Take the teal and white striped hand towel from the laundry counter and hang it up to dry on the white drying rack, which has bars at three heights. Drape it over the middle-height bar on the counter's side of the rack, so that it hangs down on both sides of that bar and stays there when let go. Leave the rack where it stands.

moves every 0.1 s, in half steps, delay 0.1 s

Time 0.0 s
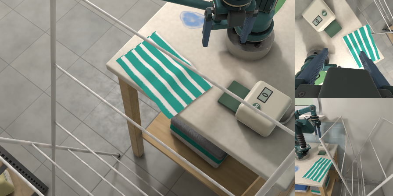C563 R542684379500600500401500490080

hold
R489520508500514500500
R469552522500534500500
R451582535500556500500
R440600543500568500500
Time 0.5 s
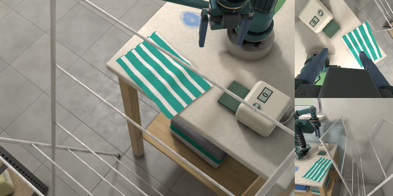C563 R540688381500600500400500500080

R435608547500574500500
R433614551501576502500
R433622551501576502500
R433628551501574502500
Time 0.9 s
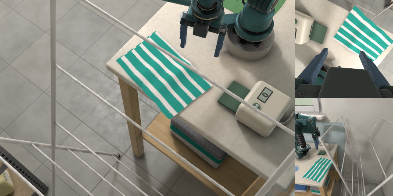C563 R529706389501600500408501540080

R438630545501566502500
R448628538501556502500
R459620529501544502500
R469606522501532502500
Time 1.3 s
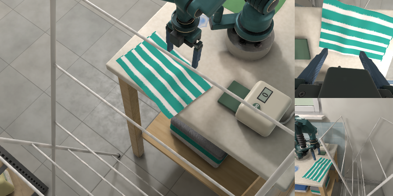C563 R519727396501600500429501570080

R481578514500520503500
R490544507
R497518502
hold
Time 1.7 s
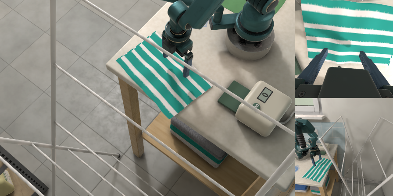C563 R516740398500600500438500578080

hold
hold
R499516498
R499530498
R499540498
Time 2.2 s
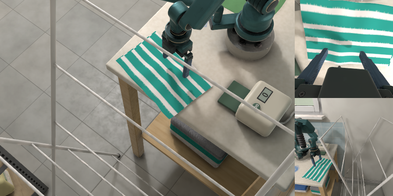C563 R516740398500600500438500578080

R500538500
R500532500
R500526500
hold
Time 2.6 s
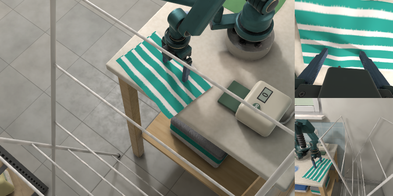C563 R516747398500600500438500578080

R500508500
hold
hold
hold
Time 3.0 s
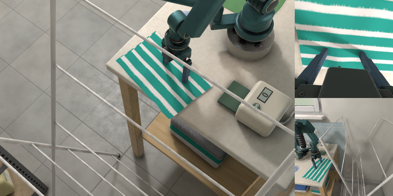C563 R516748398500600500438500578080

R500506500500502500490
R500504500500502500490
R500506500500500500490
R500506500500500500490
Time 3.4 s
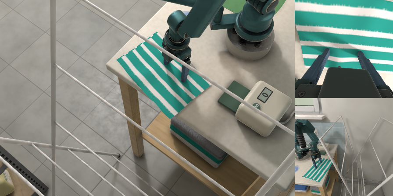C563 R516748398500600500438500579070

R500506500500500500490
R498504501500500500490
R498506501500500500490
R498506501500500500490
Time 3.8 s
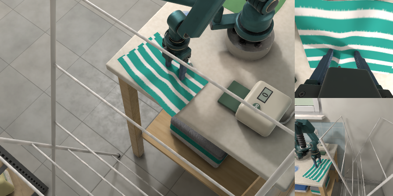C563 R516748398500600500438500578051

R500506500500500500490
R501504502500500500490
R501506502501500502490
R501506502501500502490
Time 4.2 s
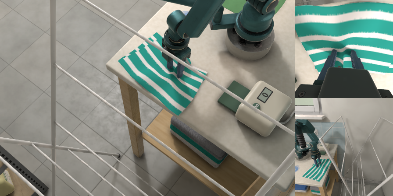C563 R516748398500600499438501579033

R501504502502500499490
R501502502502500499490
R500498503500500500490
R500490500500500500492
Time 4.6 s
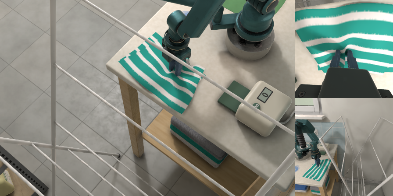C563 R516748398500600500438500579014

R499474498500498503493
R500456493498498504500
R500440490496496508495
R501428487493496510500
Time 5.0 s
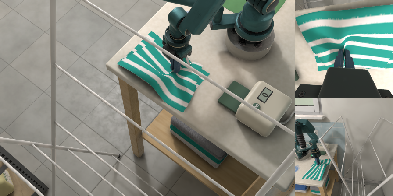C563 R516743397499600499438500578003

R500416483492496513500
R498408477489494515500
R498398470486492518500
R500392466482490520500
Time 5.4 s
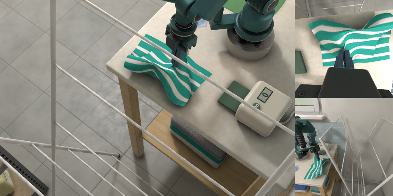C563 R516730394491599494436499576003

R501386460480490524500
R501382457477490526500
R500380453474490529500
R500378448471488528500
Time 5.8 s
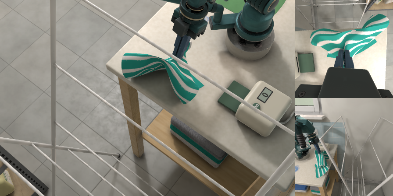C563 R516711388478596482432498573003

R500382446468488531500
R501390443466488532500
R502406442465488530500
R504418440465488530500
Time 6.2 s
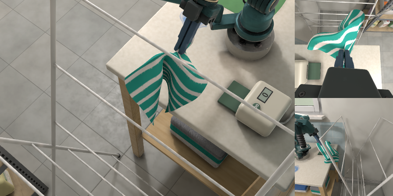C563 R516692379464586464427498569003

R504430440464488529500
R505440445463488527500
R503460460474490519500
R502478479485494511500
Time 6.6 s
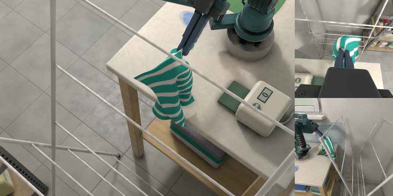C563 R516681370455571446423500564003

hold
hold
hold
hold
